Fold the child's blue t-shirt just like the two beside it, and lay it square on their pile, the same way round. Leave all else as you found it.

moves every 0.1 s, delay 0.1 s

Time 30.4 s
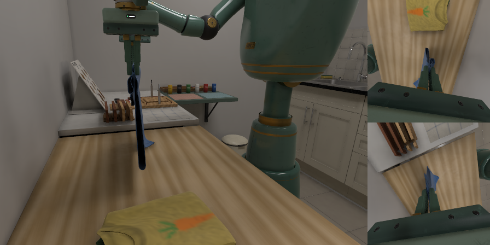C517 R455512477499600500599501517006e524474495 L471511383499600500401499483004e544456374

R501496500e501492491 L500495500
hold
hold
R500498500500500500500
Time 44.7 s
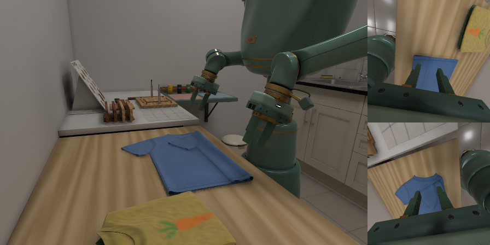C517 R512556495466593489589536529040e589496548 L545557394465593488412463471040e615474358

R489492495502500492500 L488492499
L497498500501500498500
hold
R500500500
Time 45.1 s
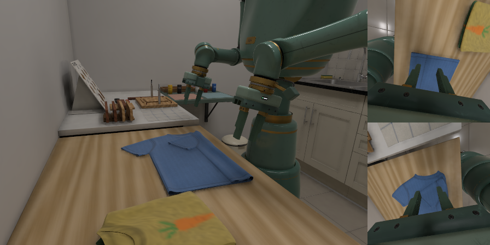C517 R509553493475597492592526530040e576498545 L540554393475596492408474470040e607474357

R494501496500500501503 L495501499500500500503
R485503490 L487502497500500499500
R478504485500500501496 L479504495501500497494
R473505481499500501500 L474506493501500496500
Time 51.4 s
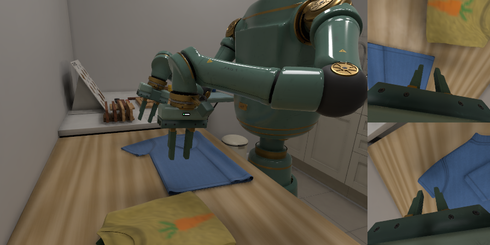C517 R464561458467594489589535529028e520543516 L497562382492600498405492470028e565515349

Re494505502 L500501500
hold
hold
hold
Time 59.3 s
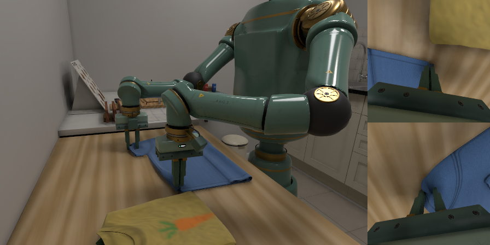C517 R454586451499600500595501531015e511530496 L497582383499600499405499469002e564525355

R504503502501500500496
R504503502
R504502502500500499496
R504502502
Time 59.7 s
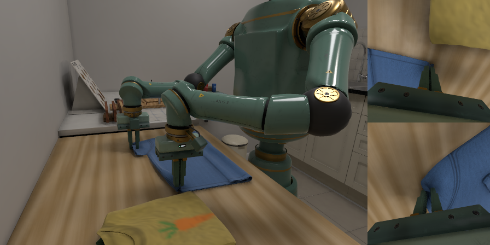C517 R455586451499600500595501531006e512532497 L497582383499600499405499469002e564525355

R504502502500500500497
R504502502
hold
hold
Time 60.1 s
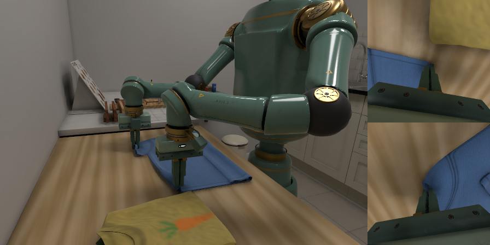C517 R456586452499600500595501531004e513533498 L497582383499600499405499469002e564525355

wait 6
R503496501 L501499500
R505490501 L501498500
R505485502 L501497501500500501500
R505484503 L502496501
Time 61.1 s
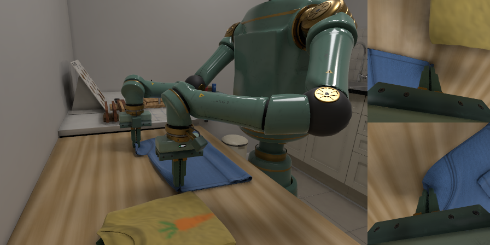C517 R457583452499600500595501531004e513534499 L497582383499600499405499469002e564525354

R507483502 L503496501500500501500
R509482502 L503497501500500502500
R510481504 L503496501499500503500
R511481504e499504509 L504495502499500503500
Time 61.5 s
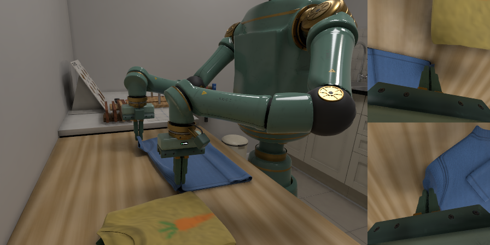C517 R460576453499600500595501531004e512535503 L498580383497600499405497469002e566525353

R514480505499500501500e500505512 L506495501499500504500
R517480505499500503500e499506518 L507495501498500505500
R521482506499500504500e499506522 L508495502498500506500
R523486507499500504500e499507524 L509496503498500507500
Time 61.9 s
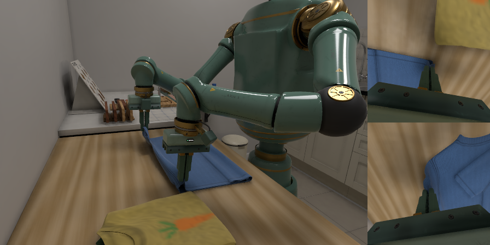C517 R467568455495600499595505531004e512538510 L500578384490599496405490469002e570524351

R523489507498500505500e502507524 L509495502498500508500
R524491507498500506500 L509496502498500508500
R525494508498500508500 L509496503497500509500
R525497508498500509500 L510497503497500510500
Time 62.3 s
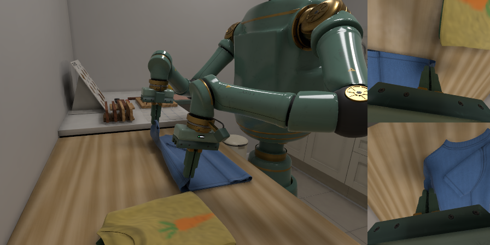C517 R475563458488599496594513531004e513540518 L504577385480598494407479470002e575524349

R526500508497500511500 L510499503497500511500
R526503507496500512500 L510501504497500512500
R525508507496500513500 L510502504496500512500
R524512507497500513500e542523514 L510503504496500511500
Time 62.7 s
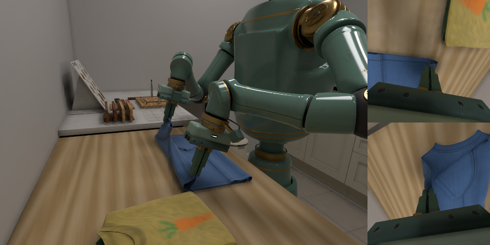C517 R486563462473596491591529530004e521548526 L508576386465593489411463471002e583524347

R522513507497500512500e546521511 L509503503497500510500
R519514506497500510500e546517509 L508504503498500510500
R517515505498501508500 L506505502497500509500
R515514504498500507500 L505505502497500508500
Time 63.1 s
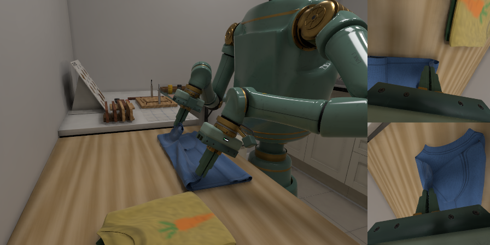C517 R496569465456589485584546528004e544558532 L512578388450585484419448474002e592525347

R509509503499500504500 L503503502
hold
hold
hold
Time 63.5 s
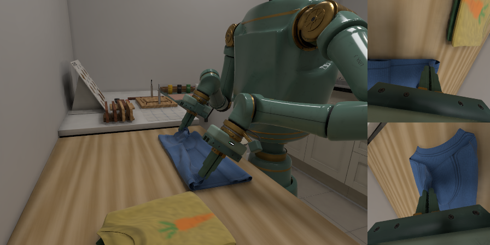C517 R499573466452586484582551527004e549559534 L513579388446582482422443475002e594526347

hold
hold
hold
hold
hold
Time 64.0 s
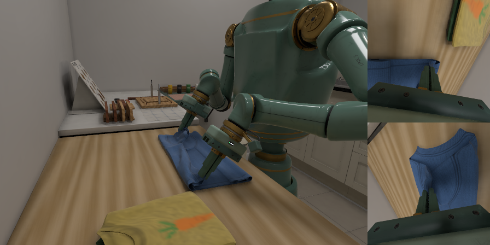C517 R499573466452586484582551527004e549559534 L513579388446582482422443475002e594526347

R504503502499500502500 L503501500499500502500
R507507503499500504500 L506502501499500504500
R510510503499500505500 L508502501499500506500
R510510503499500504500 L508503502498500506500
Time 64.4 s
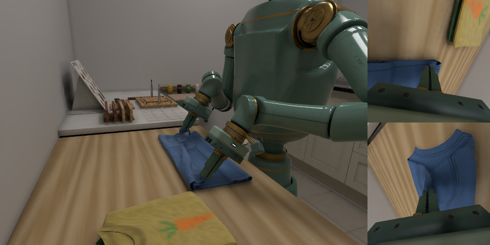C517 R501575467448584483580554526004e555559537 L515580389442579481425439475002e596526347

R509510503499500504500 L508504502498500505500
R507509503499500503500 L508504503499500504500
R506507502499500503500 L508504502499500504500
R504505501499500502500 L507503501499500503500
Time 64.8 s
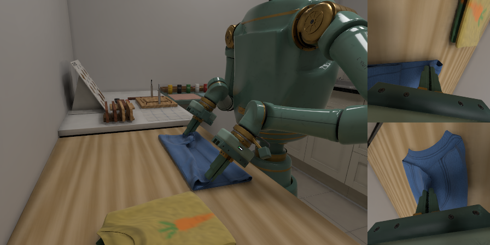C517 R504579468445582482577558525004e559559540 L518582390437575480428434477002e599526348

R502503500 L504502500
hold
hold
hold
hold
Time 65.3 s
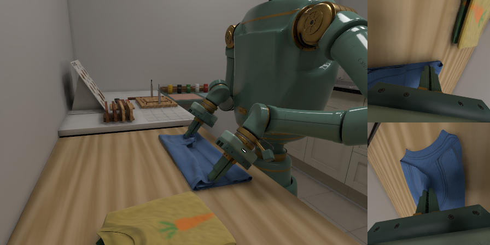C517 R505580468444581482577559525004e561559542 L519582390436574479430433477002e601526348

R500499500500500500515 L500498500500500500514
R500499500500500500526 L500497500500500500520
L500497500
R500498501 L500498500
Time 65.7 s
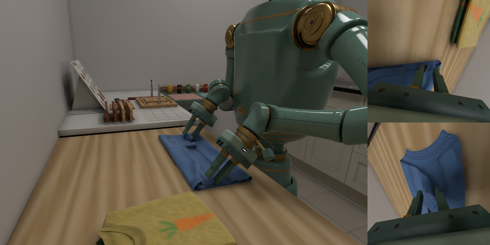C517 R505580468444581482577559525030e561559542 L519582390436574479430433477022e601526348

L500498500
R501498500 L501498501
R503495501501500498500 L504496501501500498500
R505492502501500496500 L507493501502500494500
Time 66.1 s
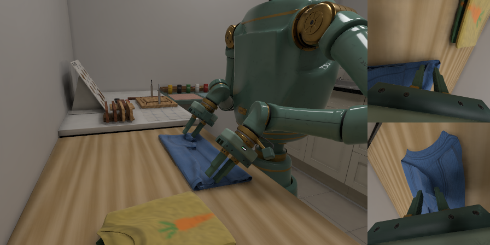C517 R505579468444581482577559525030e561559542 L519581390436574479429433477022e601526348

R506490502502500494500 L508490502502500491500
R507488502503500492500 L509490503503500488500
R508487502503500489500e481500488 L509490503504500485500
R508488502503500488500e473498490 L508491502504500485500
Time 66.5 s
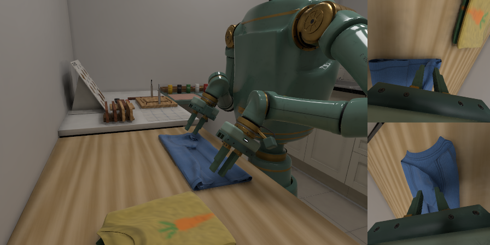C517 R508575469453587485582550527030e559559538 L523577391448584483420445474022e599524346

R505492501502500492500e464495501 L505494502503500491500
Re457490512
Re456487516 L500499500500500499500
Re458484514
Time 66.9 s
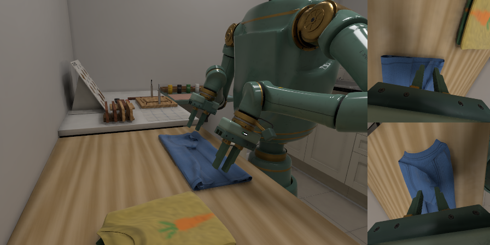C517 R510572470460591487586542528030e540556540 L525575391458589486415455473022e596522345

Re460483511
R501497500501499497505e460480506 L500498500501499498508
R502488499503497493500e455476496 L501490499503498492500
R501480497505494489510 L502484496505496487511
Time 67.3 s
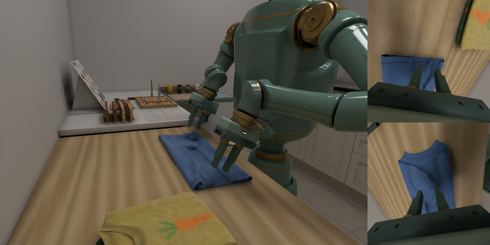C517 R510570469464593488587538531030e523547542 L525573391462592487413460471030e594522345

R496478494506492489500 L502483495507494485500
R493481493505493491500 L502486495506494487500
R496489496503496495500 L501492498503497492500
R499496499
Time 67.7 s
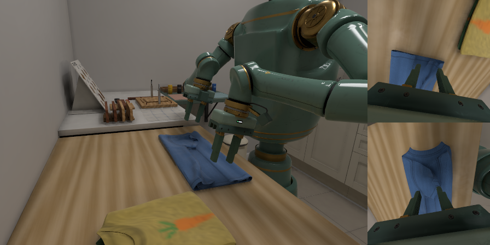C517 R508563467476597493588524541040e511540536 L525568389479598493410478462040e589518343

hold
hold
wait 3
L500499501 B500501500
L498499503 B499502501
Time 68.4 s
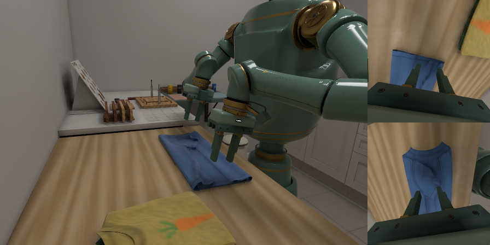C517 R508563467477597493588524541040e511540536 L525568390480598493410478462040e588518343

L497500505 B499503502
L496500506500501500500 B499505503
L494500507 B498507503
L493500508 B497508504
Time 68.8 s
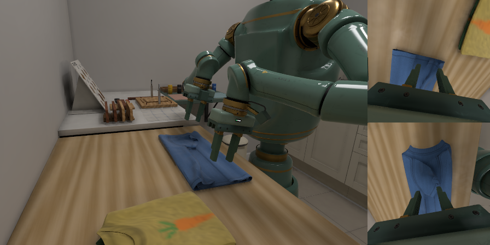C517 R509563465477597492588524542040e511540533 L525568390480598493410479462040e587521343

L493499511500501500500 B497508505
L492499513 B497509506
L491500514500501500500 B496511506
L490500514500502500500 B496512506
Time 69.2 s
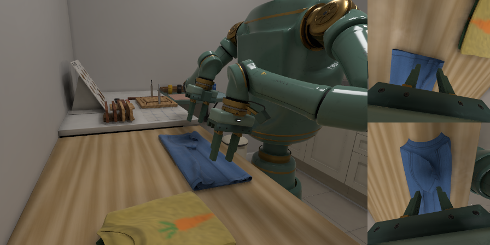C517 R512563461477597492587524543040e513539529 L525568390480598493410479462040e586524342

L489499515 B495513507
L488499516500501500500 B495513508
L488499517500502500500e483510514 B495514508
L487500518 B495515508
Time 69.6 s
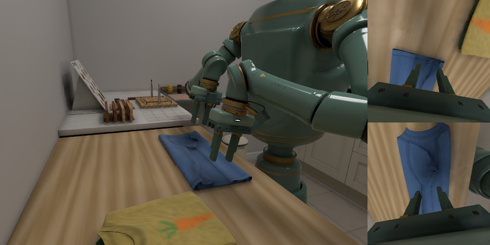C517 R515563454477597492586524545040e515539522 L525568390480598493410479462040e584528342

L486500518500502501500 B495516508
L486499519 B495516508
L486499520500502500500 B494516509
L486500520501502500500 B494516509
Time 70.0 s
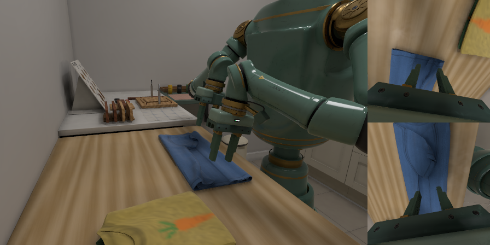C517 R519563447477597491585524547040e517539516 L524568390480598493410478462040e583530342

R501499500 L487499520 B494516509
L486499519500502500500 B495516509
L486499519 B495516509
L487500519500502500500 B494516508
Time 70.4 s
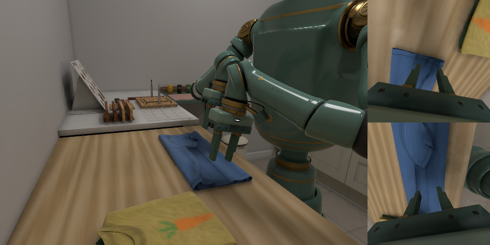C517 R525562438477597490584524549040e521539506 L524568390480598493410479462040e582532341

L487499518500502501500e486505517 B494515508
L488499518500502501500 B495514508
L488500518 B496514508
L488500516500501500500 B496513507
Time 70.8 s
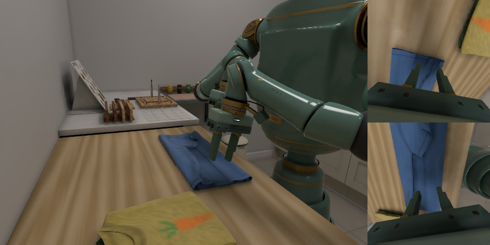C517 R529562432478597490582524551040e523539500 L524568391480598493410479462040e582533342

L489499514500502500500 B495512507
L491499514 B496512507
L492499513500501501500 B496511506
L492500511 B497509505
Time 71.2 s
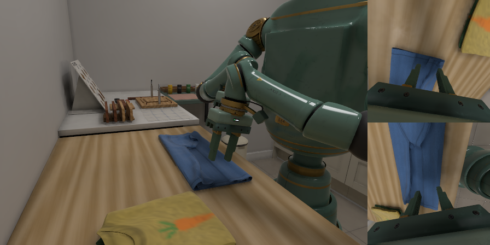C517 R534562425478597489581524553040e527539493 L524568391480598493410479462040e582533343

L493499510500501500500 B497508504
L494499509 B498507503
L496499507 B498506503
L497500505501501500500 B499504503
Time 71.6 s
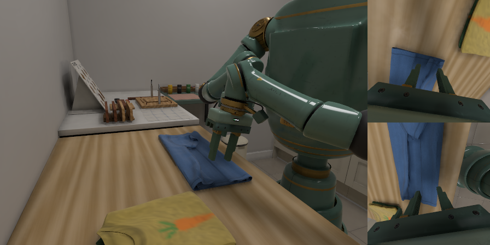C517 R536562421478597489581524554040e528539489 L524568391480598493410479462040e583532343

L498500503 B499503502
L498500502
L500499501
hold
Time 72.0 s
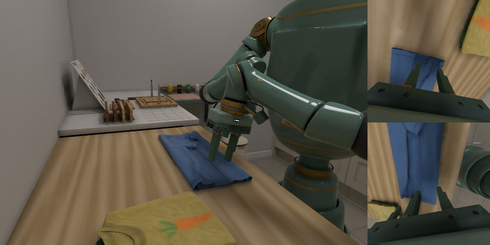C517 R537562420478597489580524554040e529539489 L524568391480598494410479462040e583533343

hold
hold
R495499503500499500505 L502500498501496500504
R489498505501498501500 L504500496502493500500
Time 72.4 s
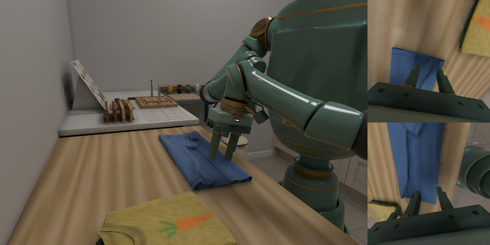C517 R537562420478597489580524554042e529539489 L524568391480598494410479462040e583533343

R485497506501497501500 L506500495502490500500
R482496507501497501500 L507500495502489499500
R481496507501497501500 L509500494503487499500
R479496506501496502505 L509500494503486499505
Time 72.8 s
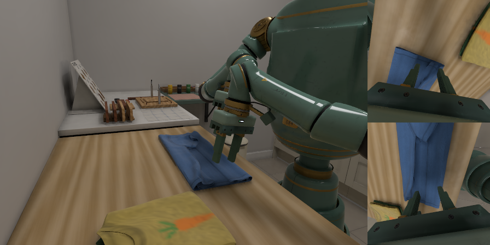C517 R530561423478597489578524558045e528539492 L527568389481598494417481448044e585533341

R478495505501495502500 L511501494503484499500
R476495505502495502500 L511501495503484499500
R473494505502496503500 L512500496503483499500
R472493503501495503500 L513500497503482499500e507501494
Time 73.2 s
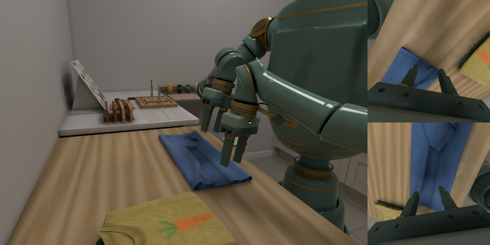C517 R518559425475596490572525565050e526536496 L532568386484599495434485427049e588532337

R472493502501495503500 L514500497503482499500e507501494
R472493502502495503500 L514500498503482499500e506500494
R471492501502495503500 L514500498503482498500
R470491499501495503500e497497496 L515501499503483498500
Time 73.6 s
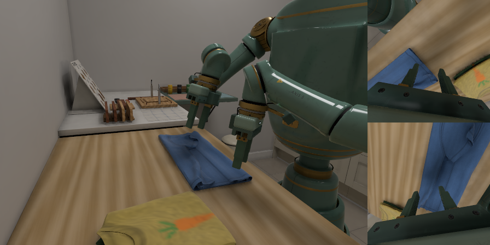C517 R508556425473596490567526570050e524534496 L537568385486599495453489412049e590532335

R471492498501495503500e499500494 L515501500503483498500
R473492498501495503500e499500492 L515501501503483499500
R475491498501496503500e499500491 L514500502502485499500
R475491498501496503500e499500490 L514501502502486498500
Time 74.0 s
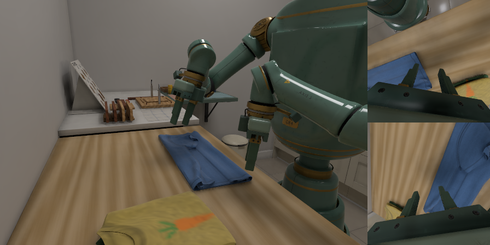C517 R495553424470595490560527575050e523533494 L543569386489599496476494403049e592532332

R478493497501497503500e499499491 L512501502502488498500
R482494497501497502500e499499491 L510500502502490499500
R490496498 L506500501501494499500
hold
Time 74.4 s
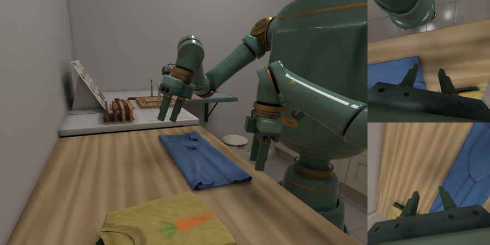C517 R486550423468594490556528578050e522533490 L548569386491600497493497400049e594531331

hold
hold
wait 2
R499500500500499501500
R498500500501497502500
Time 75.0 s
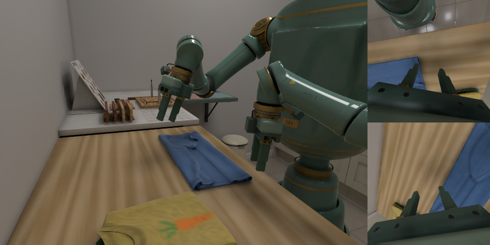C517 R486550423467594489555528579050e523533489 L548569386492600497493497400049e594531330

R496500499502495504500
R494501498503492506500
R492502497504489507500
R490501496505486509500
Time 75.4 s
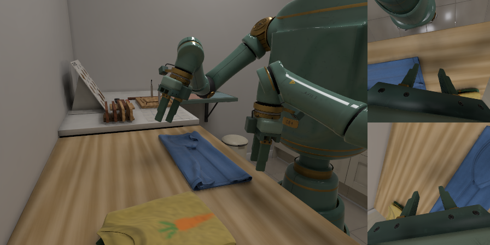C517 R483551422461592489543529585050e523534489 L548569386492600497493497400049e594531330

R489501495506483512500
R488501493507480514500e502502504
R487500490508478515500e501501504
R487499487510475516500e502502503
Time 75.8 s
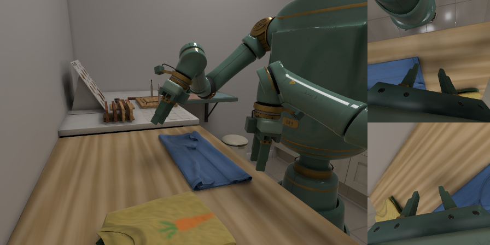C517 R479552419450585486517526595050e524534490 L548569386492600497493497400049e594531330

R488499484511473518500e503503503
R490498480511471520500
R493497477512469522500
R497496473513467524500
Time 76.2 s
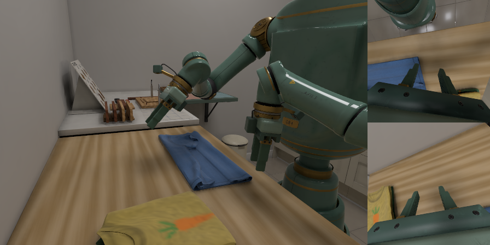C517 R474551410434570473466505594050e525536492 L548569386492600497493497400049e594531330

R501495469514465526500
R507495466514464528500e506505505
R514495463514463530500e507506505
R523495462514462531500e507506506
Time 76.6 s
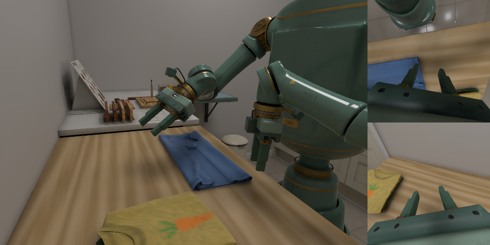C517 R477549396430550449430466562050e527537494 L548569386492600497493497400049e594531330

R531495461513462533500e506506506
R539496462511462535500e506505507
R548498464509461536500e506505508
R556497468506462537500e506504508
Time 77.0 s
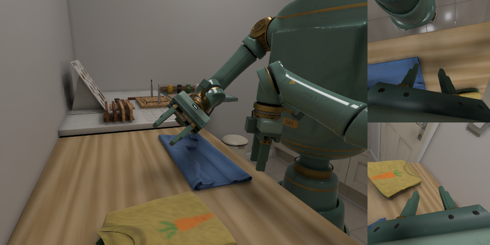C517 R493548380447529420438423514050e529539496 L548569386492600497493497400049e594531330

R554491473502464539500e502501506
R543478476498467542500e494494502
R530467479495470545500
R525465484494472545500
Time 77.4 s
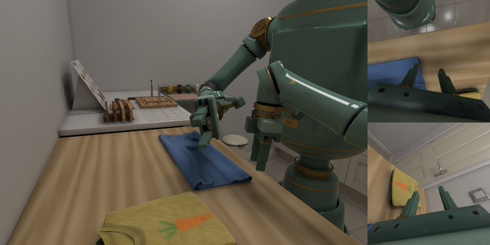C517 R510542371476507403484401497050e529539497 L548569386492600497493497400049e594531330

R525472491495472545500
R527482497497471544500
R528492503499471543500
R526502509500471543500
